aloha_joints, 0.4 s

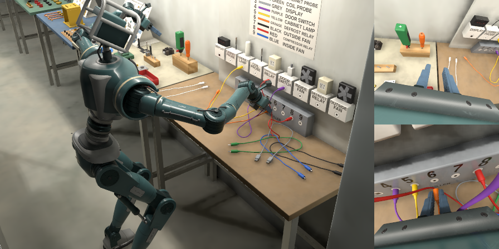R joints 71 47 -70 79 -127 58 36, 673 -307 69, 66 0 -75, 0 -100 0, 12. L joints 135 86 -104 113 -88 73 18, 468 388 303, 70 -14 -70, -20 -98 0, 30. Torso joints 329. Base. Camera -488 -1530 1021, 43 74 -53, 85 -52 -4
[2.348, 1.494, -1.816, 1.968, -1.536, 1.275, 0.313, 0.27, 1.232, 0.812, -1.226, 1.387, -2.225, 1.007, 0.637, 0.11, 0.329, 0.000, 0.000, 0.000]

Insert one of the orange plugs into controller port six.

[2.348, 1.494, -1.816, 1.968, -1.536, 1.275, 0.313, 0.27, 1.249, 0.773, -1.224, 1.307, -2.195, 0.998, 0.577, 0.00, 0.329, 0.000, 0.000, 0.000]
